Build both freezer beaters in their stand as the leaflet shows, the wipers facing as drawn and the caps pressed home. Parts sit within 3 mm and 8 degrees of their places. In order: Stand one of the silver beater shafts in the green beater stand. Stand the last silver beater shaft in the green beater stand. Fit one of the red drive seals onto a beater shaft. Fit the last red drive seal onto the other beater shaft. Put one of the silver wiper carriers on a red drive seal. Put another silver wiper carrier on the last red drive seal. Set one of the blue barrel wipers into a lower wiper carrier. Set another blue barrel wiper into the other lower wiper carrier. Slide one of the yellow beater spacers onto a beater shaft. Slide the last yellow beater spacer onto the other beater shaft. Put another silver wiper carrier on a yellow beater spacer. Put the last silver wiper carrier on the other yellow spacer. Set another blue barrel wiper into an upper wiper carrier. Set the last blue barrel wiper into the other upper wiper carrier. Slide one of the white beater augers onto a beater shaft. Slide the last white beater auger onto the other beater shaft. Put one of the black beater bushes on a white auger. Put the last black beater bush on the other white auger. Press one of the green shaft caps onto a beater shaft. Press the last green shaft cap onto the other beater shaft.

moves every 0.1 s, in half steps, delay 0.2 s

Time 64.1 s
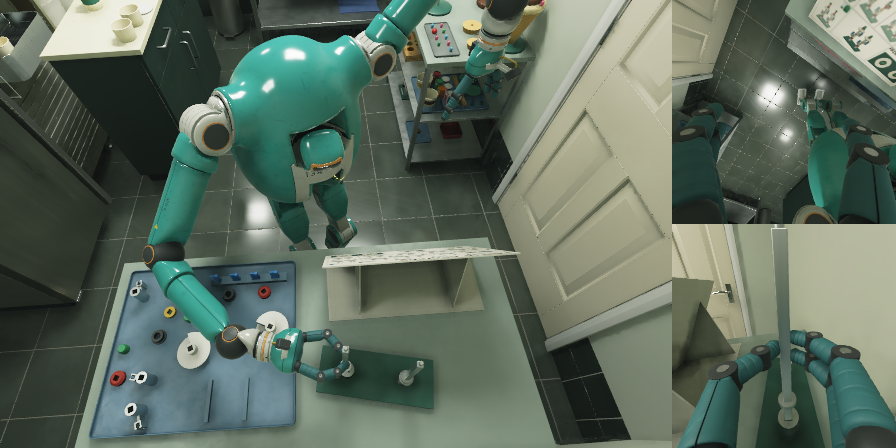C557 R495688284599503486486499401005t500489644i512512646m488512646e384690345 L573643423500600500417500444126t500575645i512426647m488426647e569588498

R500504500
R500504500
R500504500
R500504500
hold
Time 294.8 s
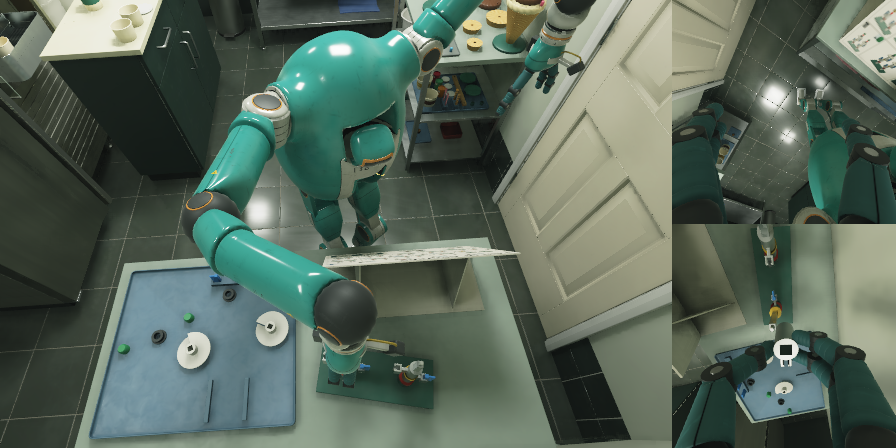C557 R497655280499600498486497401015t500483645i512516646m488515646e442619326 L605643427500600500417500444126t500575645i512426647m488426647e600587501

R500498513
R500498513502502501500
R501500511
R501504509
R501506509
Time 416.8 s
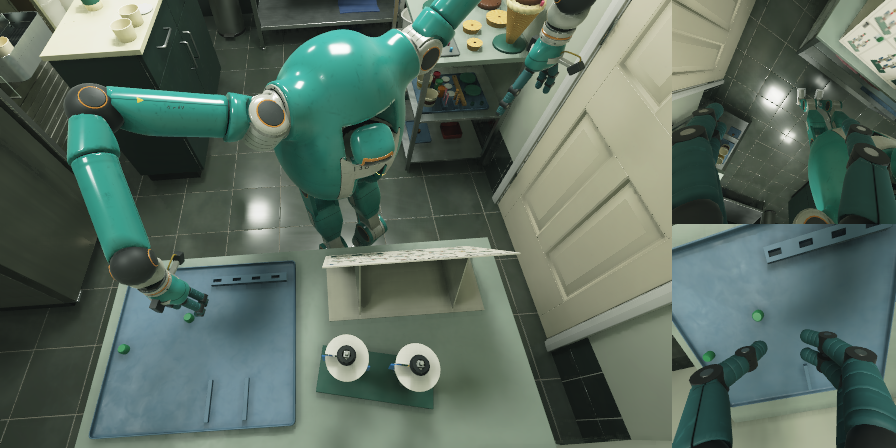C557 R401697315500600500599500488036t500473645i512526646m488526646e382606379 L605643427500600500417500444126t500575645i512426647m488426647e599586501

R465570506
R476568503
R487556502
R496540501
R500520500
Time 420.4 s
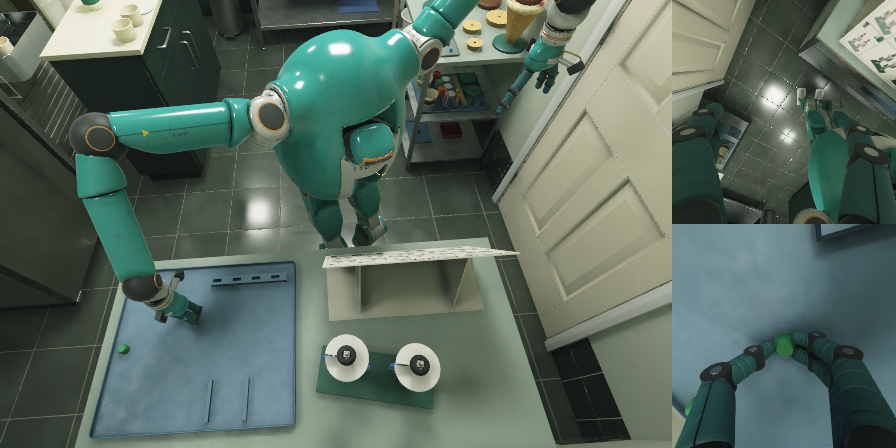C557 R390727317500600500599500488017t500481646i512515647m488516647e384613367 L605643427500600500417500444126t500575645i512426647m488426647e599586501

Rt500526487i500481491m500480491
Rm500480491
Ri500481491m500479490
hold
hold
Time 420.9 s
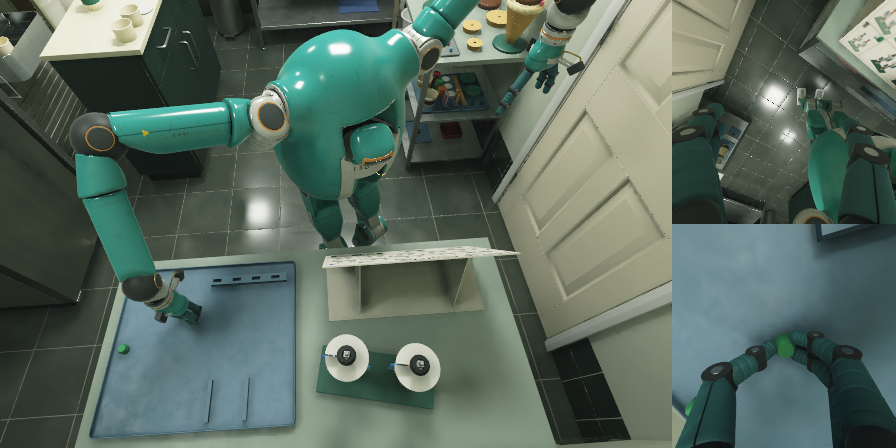C557 R390727317500600500599500488013t500484644i512513646m488515647e384613367 L605643427500600500417500444126t500575645i512426647m488426647e599586501

R500486500
R500468500
R500448500
R504436499e490484539
R527436494
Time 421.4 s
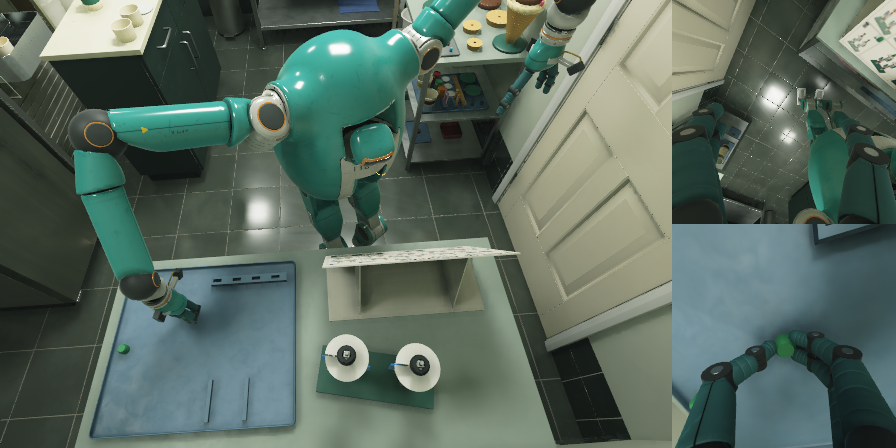C557 R390722317500600500599500488013t500484644i512513646m488515646e383610371 L605643427500600500417500444126t500575645i512426647m488426647e599586501

R551442491501500498500
R562446488
R564448489501500498500
R565448487
R565446487501500498500
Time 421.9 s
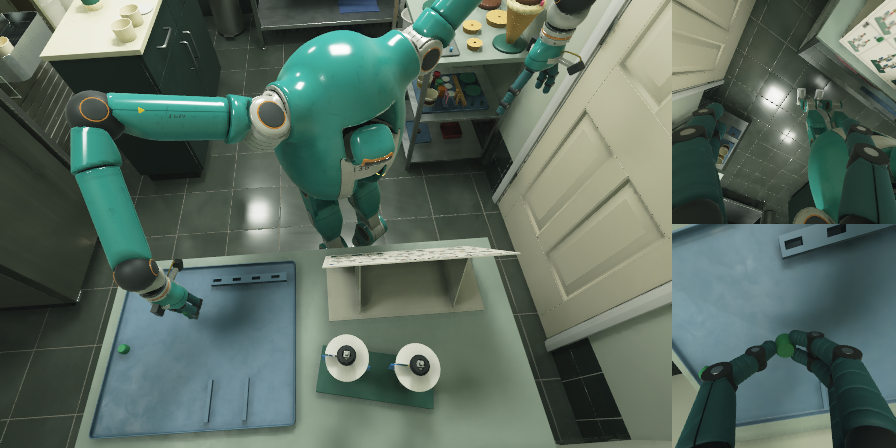C557 R401706315500600500599499488013t500484644i512513646m488515646e382608376 L605643427500600500417500444126t500575645i512426647m488426647e600587501

R567448485
R568450483499500497500
R567450485
R567446487501500498500
R569444488
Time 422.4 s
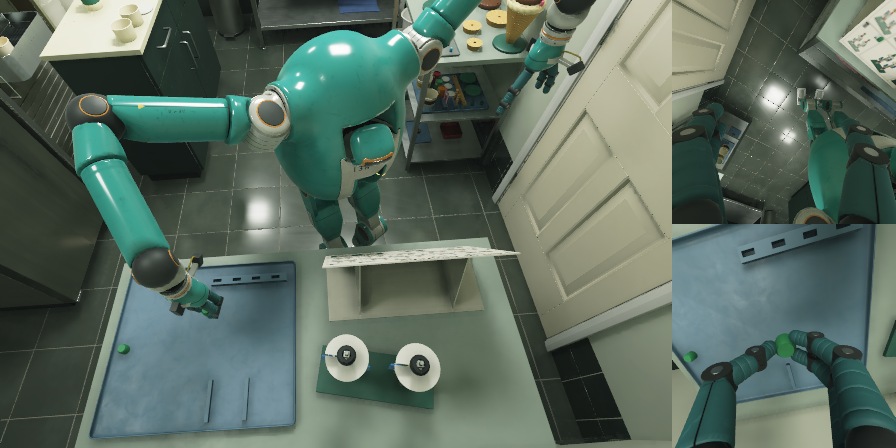C557 R419691311502600499599498488013t500484644i512513646m488515646e383609373 L605643427500600500417500444126t500575645i512426647m488426647e600587501

R569444486501500498500
R571452480
R574462479
R578468478
R580470479
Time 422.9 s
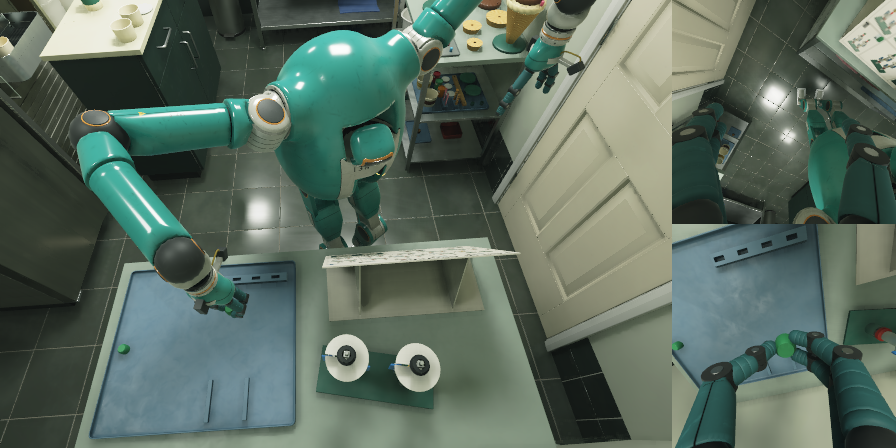C557 R439677307503600499599497488013t500484644i512513646m488514646e388612361 L605643427500600500417500444126t500575645i512426647m488426647e600587501

R580472479
R579472481
R581472481e555510446
R581472481 Le500498500
R579470481498500499500
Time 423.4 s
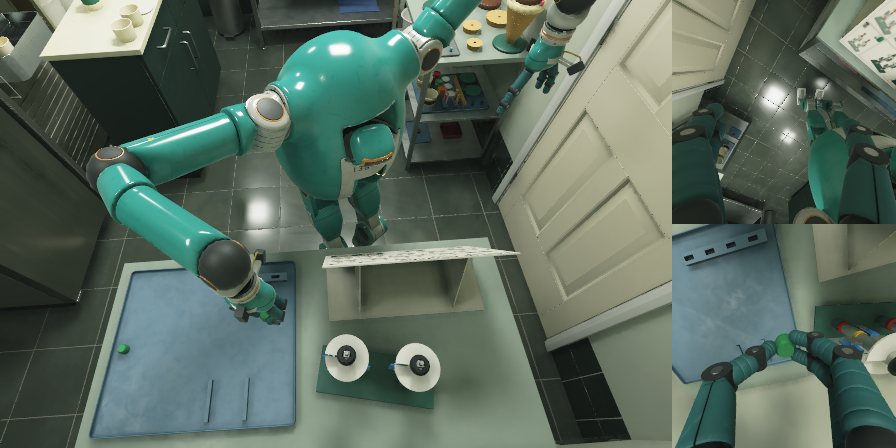C557 R460669301503600500599497488013t500484644i512513646m488514646e401618345 L605643427500600500417500444126t500575645i512426647m488426647e599586501

R580480479
R581466475
R578470478
R579474476
R582478473e584492474
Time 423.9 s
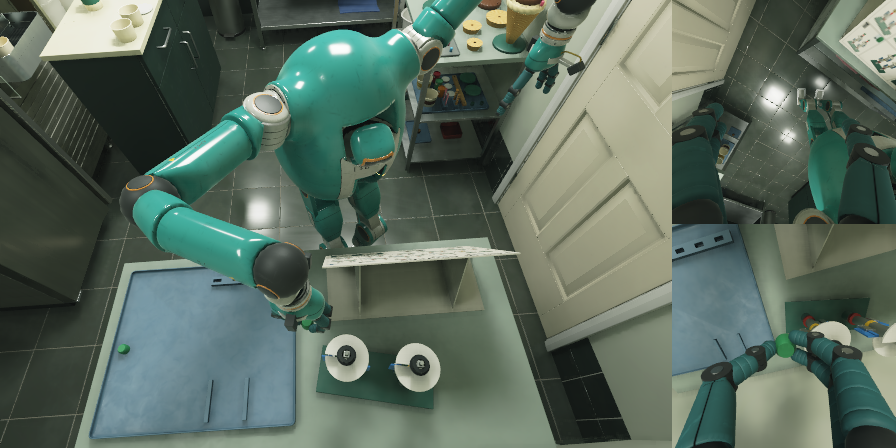C557 R483660295503600499599497488012t500484644i512513646m488514646e421620332 L605643427500600500417500444126t500575645i512426647m488426647e600586501

R582492471
R582504471
R584510474
R584510474
R582508473
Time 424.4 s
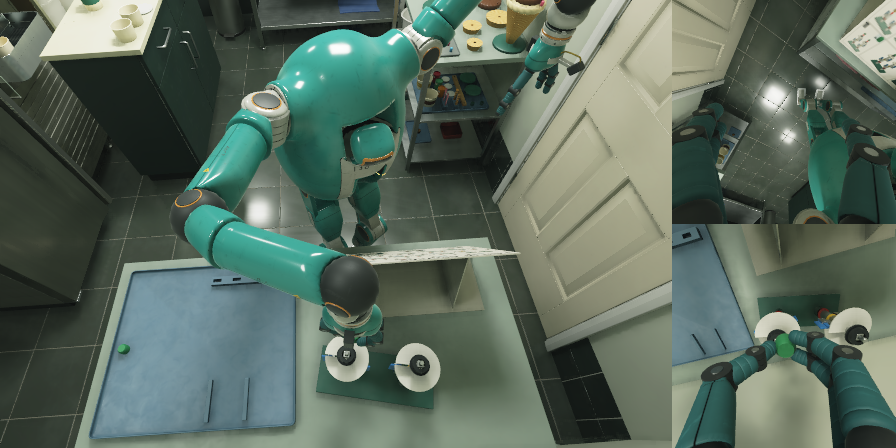C557 R505658288503600500599497488012t500484644i512513646m488514646e445620326 L605643427500600500417500444126t500575645i512426647m488426647e600586501

R579510474
R572518478
R560526483
R544524486
R531518489
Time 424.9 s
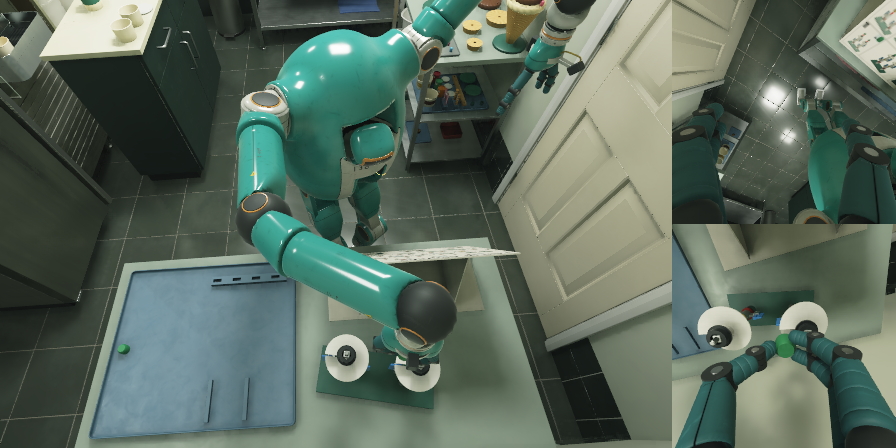C557 R526662282503600500599497488012t500484644i512513646m488514646e470621328 L605643427500600500417500444126t500575645i512426647m488426647e600586501

R514512494
hold
hold
hold
hold
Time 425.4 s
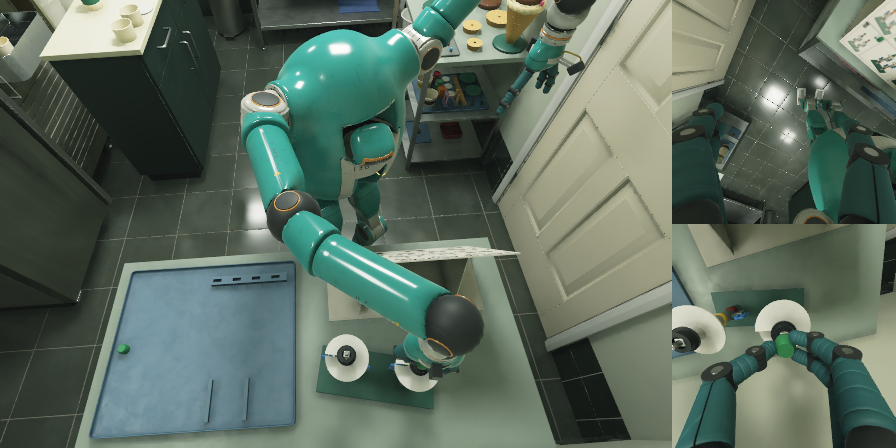C557 R532665280503600499599497488012t500484644i512513646m488514646e475623329 L605643427500600500417500444126t500575645i512426647m488426647e600586501

hold
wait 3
R501500498
hold
R502502501
R500504500
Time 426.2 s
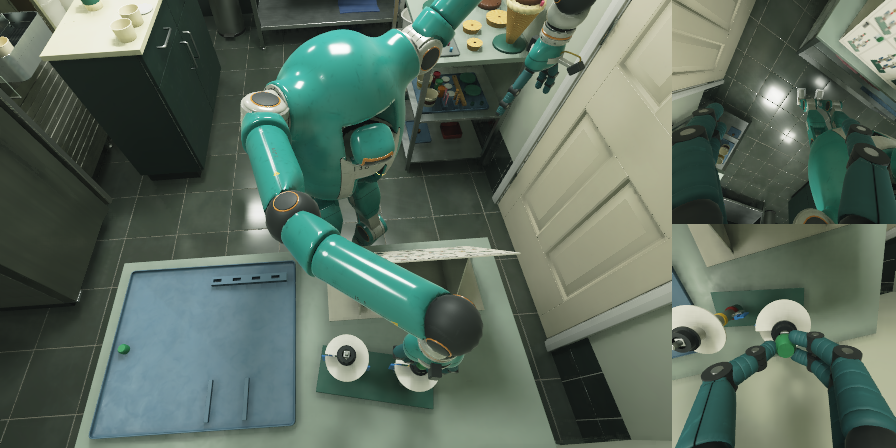C557 R532665279503600499599497488012t500484644i512513646m488514646e476623329 L605643427500600500417500444126t500575645i512426647m488426647e600586501

R500504500
R500502500
R500502500
R500502500
R500502500
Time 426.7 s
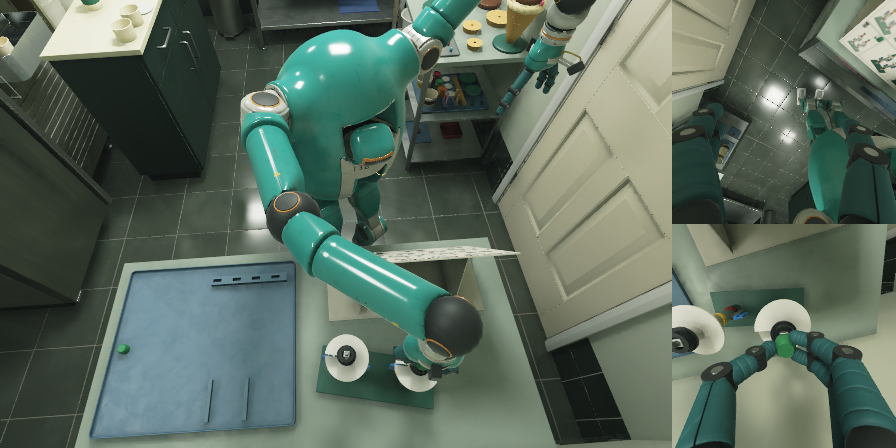C557 R532666280503600499599497488012t500484644i512513646m488514646e475623329 L605643427500600500417500444126t500575645i512426647m488426647e600586501

R500502500
R500504500
hold
R500504500
R500504500
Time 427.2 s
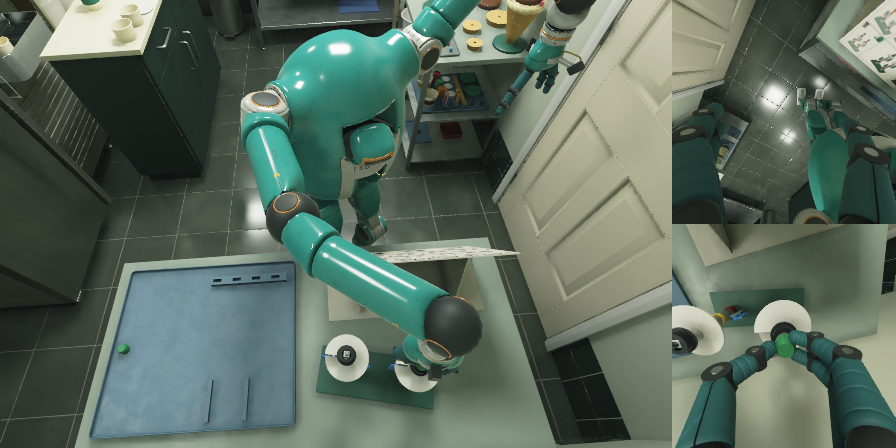C557 R532667280503600499599497488012t500484644i512513646m488514646e475624329 L605643427500600500417500444126t500575645i512426647m488426647e600586501

R500504500
R500504500t500523489m500479490
hold
R500504500
R500504500
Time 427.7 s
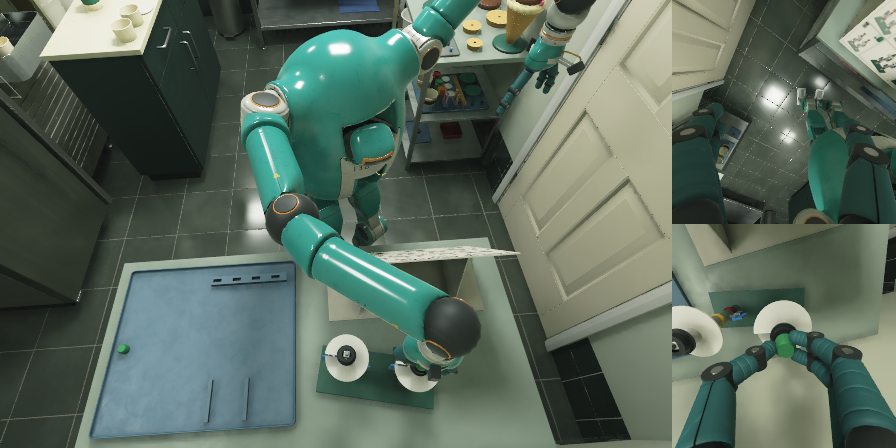C557 R532668280503600499599497488012t500484644i512513646m488514646e475624329 L605643427500600500417500444126t500575645i512426647m488426647e600586501

R500504500
hold
R501504498
hold
R500504500
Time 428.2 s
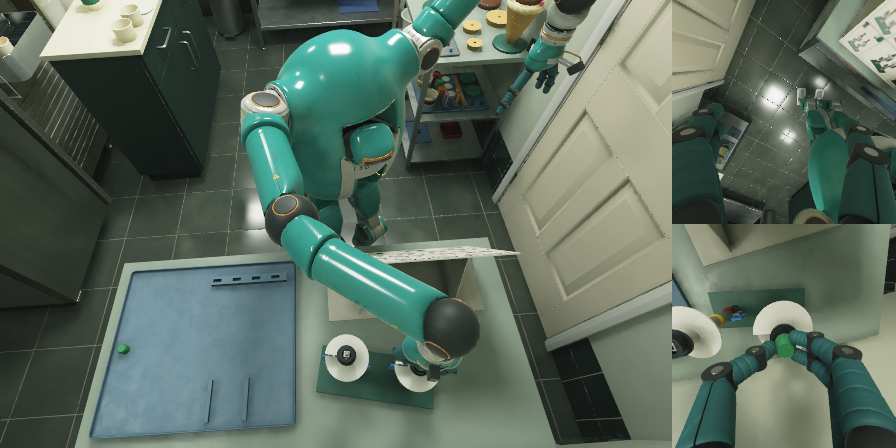C557 R532668280503600499599497488012t500484644i512513646m488514646e475625329 L605643427500600500417500444126t500575645i512426647m488426647e600586501

R499504502
R500504500
hold
R500500500
hold
